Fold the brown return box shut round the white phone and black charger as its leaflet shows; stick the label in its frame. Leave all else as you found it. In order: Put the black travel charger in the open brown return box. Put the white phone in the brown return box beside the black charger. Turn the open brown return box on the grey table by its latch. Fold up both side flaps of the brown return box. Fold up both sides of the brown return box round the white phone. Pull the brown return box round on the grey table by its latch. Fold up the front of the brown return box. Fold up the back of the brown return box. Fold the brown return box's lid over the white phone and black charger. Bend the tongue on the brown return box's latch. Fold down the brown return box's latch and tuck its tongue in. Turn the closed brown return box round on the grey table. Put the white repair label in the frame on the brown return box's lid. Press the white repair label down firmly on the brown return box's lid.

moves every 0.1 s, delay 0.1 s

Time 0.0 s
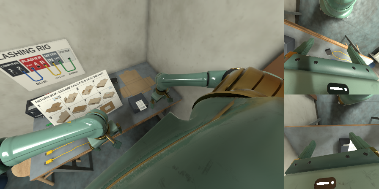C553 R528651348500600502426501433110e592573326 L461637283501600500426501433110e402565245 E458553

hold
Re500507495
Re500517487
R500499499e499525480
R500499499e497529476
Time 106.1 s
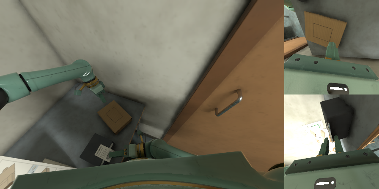C554 R464640265403520488520598502009e583612244 L443632333522595477432532566000e394556288 E495554

hold
R500500499501500500491
hold
R500500499
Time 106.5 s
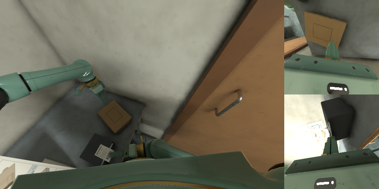C554 R464639265403519488519598502000e583612244 L443632333522595477432532566000e394556288 E495554

R501496499
R502490500
R504482501
R509477501
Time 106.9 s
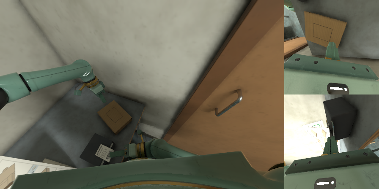C554 R465636265403520488520598503000e584612244 L443632333522595477432532566000e394556288 E495554

R523475502
R533478503
R524486502
R508495500
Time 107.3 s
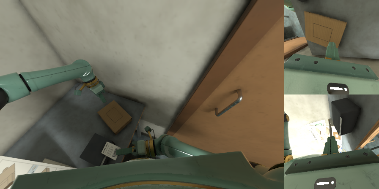C554 R475627266403520488520598503000e594608246 L443632333522595477432532566000e394556288 E495554

hold
hold
R497500518497505497500
R494499536495510494500e487506505
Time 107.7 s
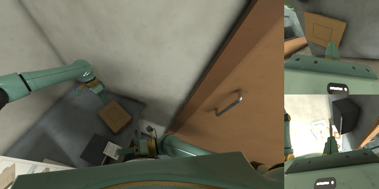C554 R476626267403521489520598502000e596607246 L443632333522595477432532566000e394556288 E495554

R492499543494512493500e481508504
R491500543494512493500e478509504
R491500543494511493500e476508506
R493499543493511494500e475507508
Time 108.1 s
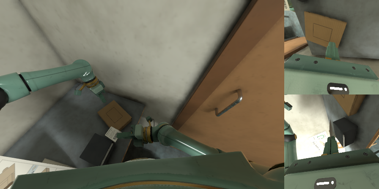C554 R472626286405530503529595489000e589610249 L443632333522595477432532566000e394556288 E495554

R494499543493512494500
R493499542493512494500
R491498542493512494500
R491499537493511495500
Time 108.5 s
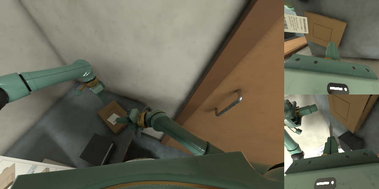C554 R468626304409539515534590473000e578612254 L443632333522595477432532566000e394556288 E495554

R494499522495507497500
R498499508
Re497502496
hold
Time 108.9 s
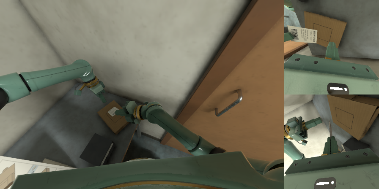C554 R466626313412544520535587465000e571613258 L443632333522595477432532566000e394556288 E495554

hold
R496511503499500499500 L505504494
R491522507498500498500 L511510488
R489525509498501497500 L513512485
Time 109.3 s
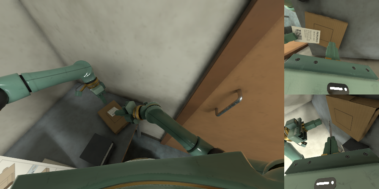C554 R465629314413545519536586464000e569613258 L445634331522595477432532566000e394556288 E495554

R490523507 L512511486
R494518504 L511510488500501500500
R498512502 L511510489
R500508501 L510510490
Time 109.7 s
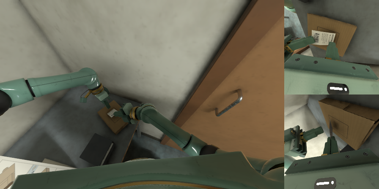C554 R461637316414547519537585462000e565613260 L450638327522595477432532566000e395559287 E495554

R500506500501500501500 L509510490
R500505500503500503500 L507509492
R500506500504500504500 L506508494
R500507500505500505500 L505508495
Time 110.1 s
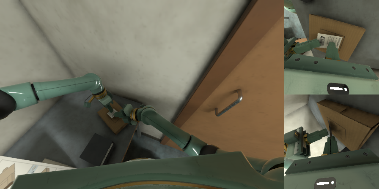C554 R461641316413544520536586464000e565613260 L453643323522595477432532566000e396562287 E495554

R501506500505500505514e503500496 L504507495
R501502499503500502507e501501497 L503505497
R500498500501500501505e500500499 L501503499501500500500
R500497500500500500500 L500502500
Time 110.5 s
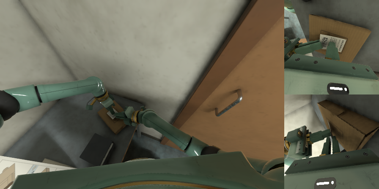C554 R461643317410538523531590470004e566613259 L455646321522595477432532566000e396564287 E495554

R500497501 L500502500
L501505499
R500499500 L501507499
L500507499
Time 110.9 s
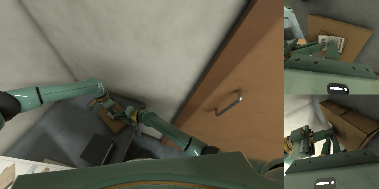C554 R461642317410538523531590470009e566613259 L455648321522595478432531567000e397565287 E495554

R502498499 L499506500
R510495497
R519490495
R528483492
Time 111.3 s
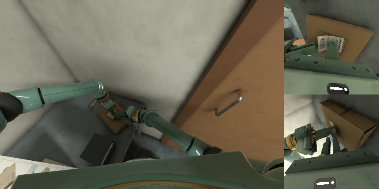C554 R463641317410538523531590470009e568613259 L455649321522595478432531567000e397566287 E495554

R534476491
R537470489
R535468490e534492490
R521479494
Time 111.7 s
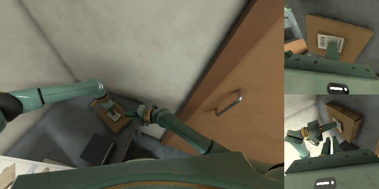C554 R477631313411538523531590470009e582611255 L455649321522595478432531567000e397566287 E495554

R506493498
hold
hold
L499503500500504501500
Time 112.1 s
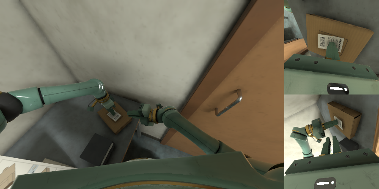C554 R482626311410538523531590470009e587610253 L455649321522595478432531567000e397566287 E495554

L499503501500507501500
L500503502500508500500
L500503502500508500500
L500503501500506500500
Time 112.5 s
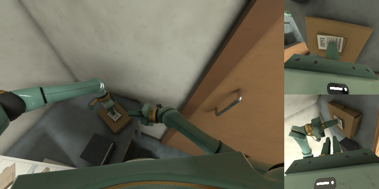C554 R482626311410538523531590470009e587610253 L455649322520595476439531573000e399566288 E495554

hold
hold
R493508502499504493505 L501502500498500498500
R485517504498507486503 L501502500497500495500
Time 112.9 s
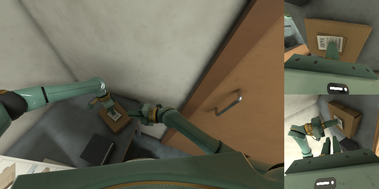C554 R482627311411539523532590469009e587610253 L455649322519595474441532575000e400566288 E495554

R481520504497509483500 L500502500496500494500
R482519502497509483500 L499502500496500495500
R484519501498510483500 L498502499496500495500
R485520500498510482500e453505489 L498502499496500495500
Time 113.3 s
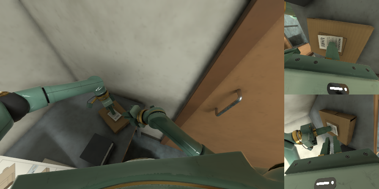C554 R475635312427560532548579461012e571614250 L456649322527591469445541572000e400568288 E495554

R484520500497509482500e453501491 L498502499496500495500
R484519501497509484505e460498500 L498502499496500496500
R488515501499506489500e478497507 L498502499497500498500
R493511501500502494497e492498509
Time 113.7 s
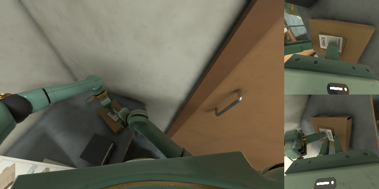C554 R468643313448577538559564451017e553615248 L455649322534587463448550570000e401569287 E495554

R495508501e497499506
R496505502e498500504
R497504501e499500502
R498503501e499499501
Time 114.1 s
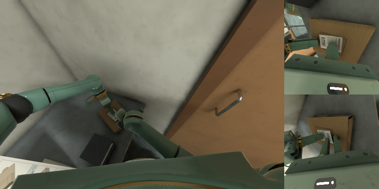C554 R466647313451578538561562451013e550614251 L455648322534586463448550569000e401569288 E495554

R499502500e500499501
hold
R499501500
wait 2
L499504499
L499505500
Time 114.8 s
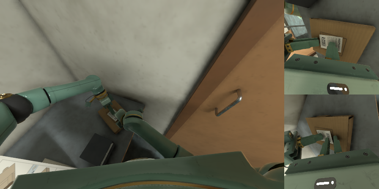C554 R466647314451578538561562451013e550614251 L455649322534586463448550569000e401570288 E495554

hold
L499505500
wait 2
R498501500499501499505 L498497501
R498500500498500498503 L495490505501499501500
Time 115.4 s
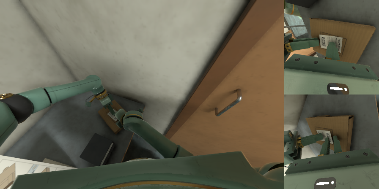C554 R466647314451578539561562451013e550614251 L455649322534586462448550569000e401570288 E495554

R499501500497500498500e497499505 L485488516501495503500e497488504
R499501500498500498500e499498509 L476492525501493505500e503489507
R499500500498500498500e499498510 L476501527500494504500e510497507
R499499500498500498500e500498510 L481509522500496503500
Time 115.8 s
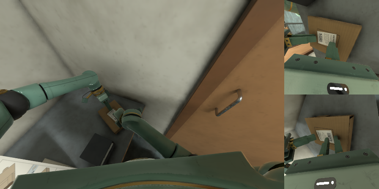C554 R465647314454581536563559449016e548613253 L449645328532588465442547566000e401566289 E495554

Re504498513 L489508512
Re509498517
R500500500499500499504e507497518
R500502501494500493500e491494515 L501501499
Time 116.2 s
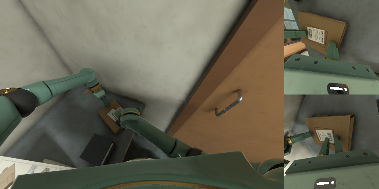C554 R465647314455582535564557448016e550613258 L444648334531589466439546564000e405567291 E495554

R498502501491500490500 L500502499
R498501501494500493500e490492518 L500502499
Re507492526
R501500500e513491528 L501500500
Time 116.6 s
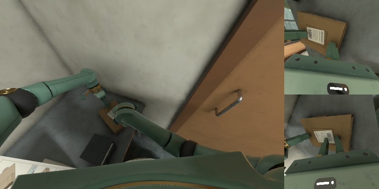C554 R464647314464589528569545443020e546610265 L444648334531589466439546564000e405567291 E495554

R501501500498500498503e508490526
R499502500494500493500e491488521 L499501499
R498503501491499489500 L499503499
R498503500492499490500e480489511 L500503500
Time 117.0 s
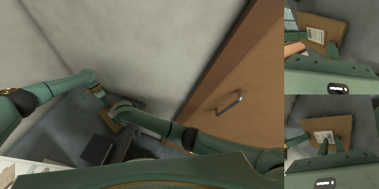C554 R464648314469592524571539441023e547605276 L444648334531589466439546564000e405567291 E495554

R499502500495500494500 L501502500
hold
R499500500499500500500
hold
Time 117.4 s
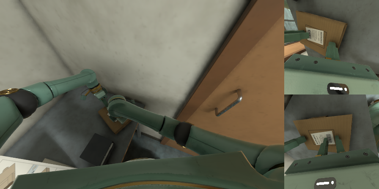C554 R464648315478596516575527439023e542602279 L444649334531589466438546564000e406568291 E495554

R499500499500500500500
hold
hold
R500499500503500504500 L501496499
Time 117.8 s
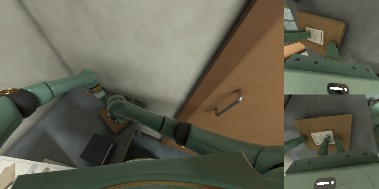C554 R464648314479596516575527439023e541602279 L444649334531589466438546564000e406568291 E495554

R501498500506500507500 L500491498501500501500
R502497500507500508500 L498491494504500505500
R501497499507500508500 L496495488507500509500
R501498498508500510500 L495498485509500511500
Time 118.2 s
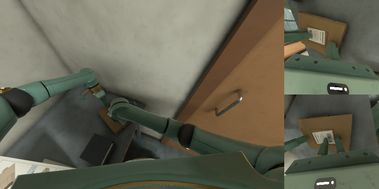C554 R464648314472594521573535441023e547604278 L444647333529590467438544565000e402565290 E495554

R502498498510500512500 L495500484510500511500
R503498498511500514500 L495500483511500512500
R502497498511500514500 L496499483510500512500
R503497498511500513500 L496499484510501512500
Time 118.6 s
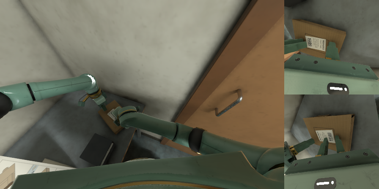C554 R465647314456583535564556448023e557607274 L441646326511598483431520570000e393560286 E495554

R503498498510500512500 L497500485509501511500
R502499498507499509500 L503505485506500507500
R501500498504499504500 L510509486
R501501499502500502500 L508509491
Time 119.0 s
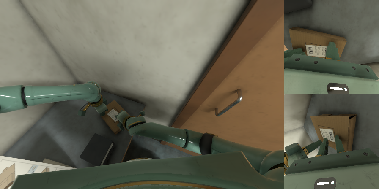C554 R466646313443569545554572456023e566609270 L440646320497600495430501572000e391559284 E495554

L502506497
R501502500 L500503500
R501503500500500500500 L500501500
hold
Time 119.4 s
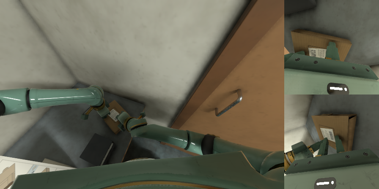C554 R466646313441566546551575458022e567609269 L443650317496600496430500572000e392560285 E495554

hold
L503501501
L504501503
L505501504
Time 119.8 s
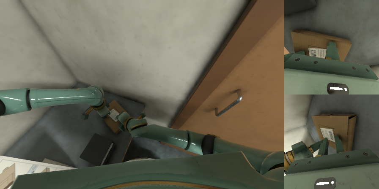C554 R466646313441566547551575459022e568609269 L443650317496600496430500572000e392560285 E495554

L505501504
L504501503
L504502503
hold
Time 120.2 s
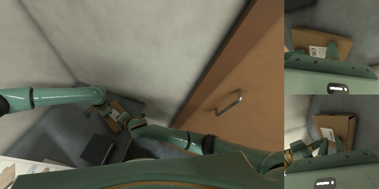C554 R466646313441566547551575459022e568609269 L445650318496600495430500572000e394561286 E495554

hold
R500504500 L501501501
R500505500
R501505500 L501500502
L502500502
L503501503
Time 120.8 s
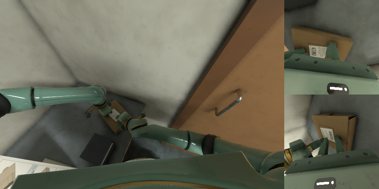C554 R466646313441565547551576459021e568609269 L445650319496600495430500572000e394561287 E495554

L504501504
L504501504
L504501504
R499505499
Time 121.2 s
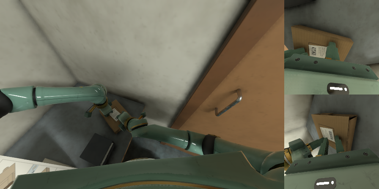C554 R466646313441565547551576459022e568609269 L446650320496600495430500572000e395561287 E495554

hold
hold
L500497501
L500494500500500498500e497493500
L505494501496498494500e497495500
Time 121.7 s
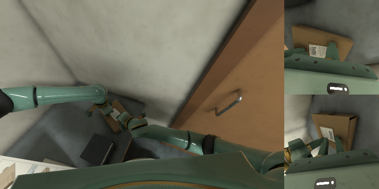C554 R466646313441565547551576459022e568609269 L446649320496600495430500572000e395561287 E495554

L512496502492496488500
L516496503490495485500
L516496503490495486500
L517500503493496489500
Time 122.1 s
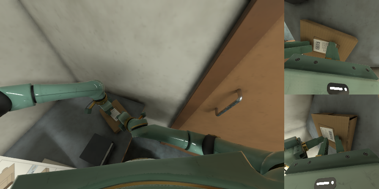C554 R466646313441565547551576459022e568609269 L449647320508599488428514568000e394560287 E495554

L515503504496498493500
R499504499 L509505502498499496500
R499503499 L503505501
R498502499 L500504500500500500500
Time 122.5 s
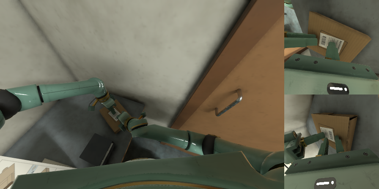C554 R466646313441565547551576459022e568609269 L456648322522595479429531563000e397564288 E495554

R498501498 L500503500
L500503500
hold
hold
R499497499 L500498500
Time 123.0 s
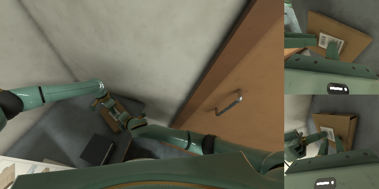C554 R466646313441566547551575459022e568609269 L457649322523595479429531563000e398564288 E495554

R502493497499499501500 L500495499501500501500
R518488491503497505500 L501495499504500504500
R533485484507494509506 L502498498508500508500
R531487483506494509500 L503500497509500510500
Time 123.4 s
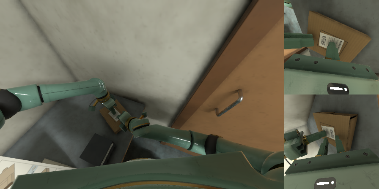C554 R470643311438563547550577461023e573609268 L457648321521596481428528563000e398563288 E495554

R520490488504495506505 L503501497509500510500
R513492491504496505500 L501502498509500510500
R512492491504497505505 L501502498509500510500
R514492490503497505500 L501502498506500507500
